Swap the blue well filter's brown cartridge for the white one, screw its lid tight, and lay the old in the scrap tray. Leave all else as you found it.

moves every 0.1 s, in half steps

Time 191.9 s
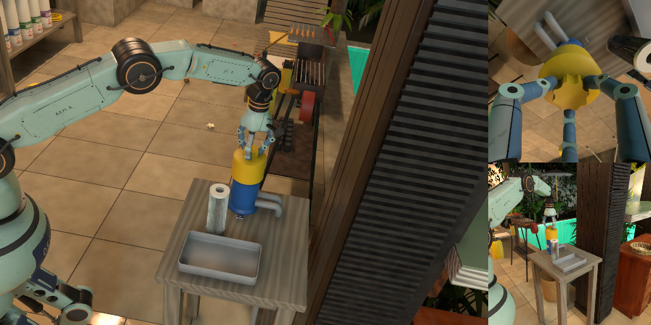C535 R529681520500600500403500477042t500472646i525515646m474514647e452605482

hold
R500476500500500500500
R500454500
R498434500
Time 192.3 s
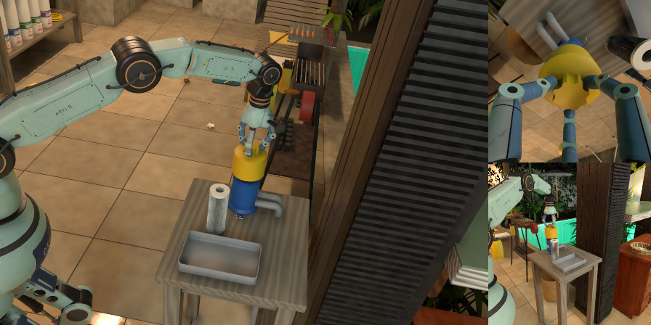C535 R529678520500600500403500477042t500472646i525515646m474514647e451604482

R502422494500502500500
R513432469500512498500
R527456441502522494500i466480478
R535492423502530494500
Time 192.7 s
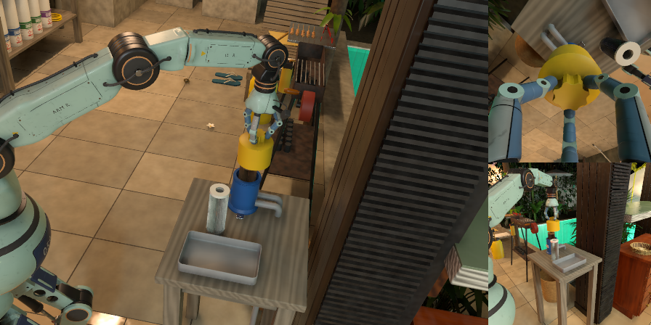C535 R532663514503600501401503485042t500472646i525515646m474514647e451601478

R538526418500532498500
R537552428500532500500
R533570435500530500500
R524584447500528502500
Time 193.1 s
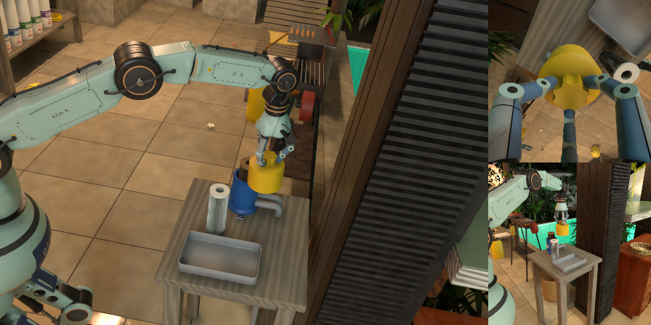C535 R540673497503600501401503510042t500472646i525515646m474514647e455604471

R518590461500526504500
R515594471498524504500
R511594480498520502500
R507580488500516502500
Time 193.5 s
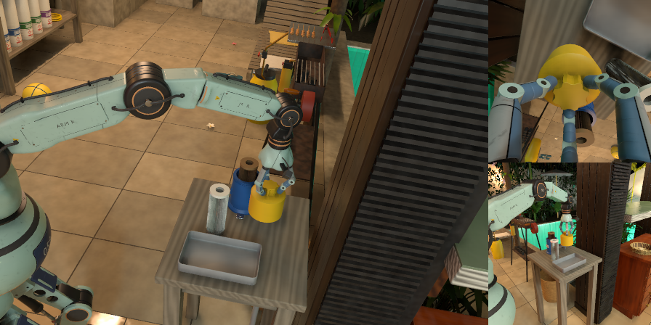C535 R543694490500600500404500527042t500472646i525515646m474514647e461614469

R502558494500510500500
R500530498500504500500
R498510500500502500500
R500498500
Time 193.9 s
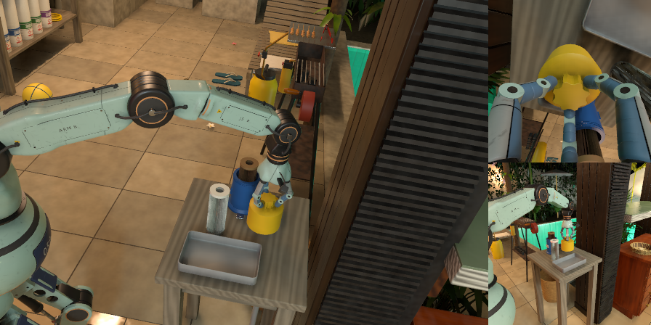C535 R544702490500600500405500532042t500472646i525515646m474514647e462619469

hold
Ri465481478m537482476
hold
R500510500
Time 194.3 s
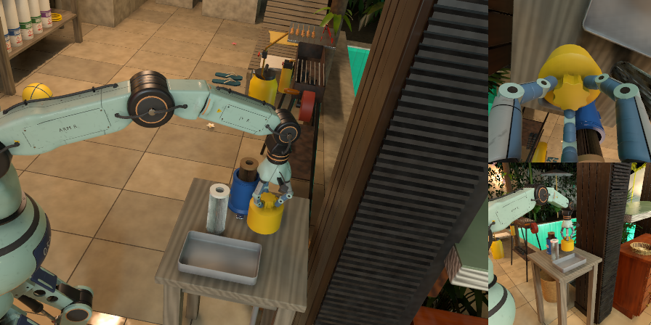C535 R544702490500600500405500532042t500473646i525515646m474515647e462618469

R502532498502500500500
R502544498
R502538498502500500500
R500528500
